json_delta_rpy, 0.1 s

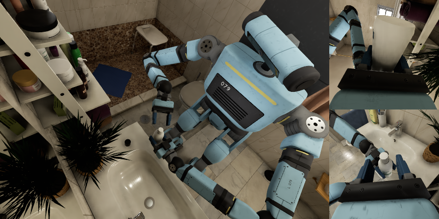R 473 -121 259, 58 72 -37, 80 -60 7, 56. L 493 -107 152, -4 -100 0, 100 -4 0, 49. Camera 794 94 897, -48 -34 -81, -77 61 21

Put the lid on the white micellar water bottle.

{"right": {"position": {"x": -2.9, "y": -6.2, "z": -0.1}, "rotation": {"roll": -3.2, "pitch": -1.7, "yaw": 1.0}}, "left": {"position": {"x": 0.0, "y": -0.1, "z": 0.0}, "grip": 0.41}}
